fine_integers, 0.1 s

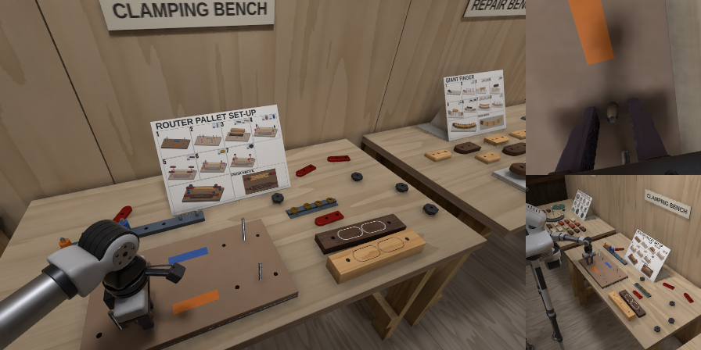R 575 118 40, 1 0 -100, -100 -4 -1, 30. Base. Head -18 36. Camera 253 -28 583, 77 -26 -58, -32 -95 0
57513,11846,3977,-22588,21719,-44,2962,0,0,0,-3219,6219

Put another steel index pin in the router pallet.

57654,11798,5728,-22585,21719,-44,2962,-20,8,0,-3219,6219
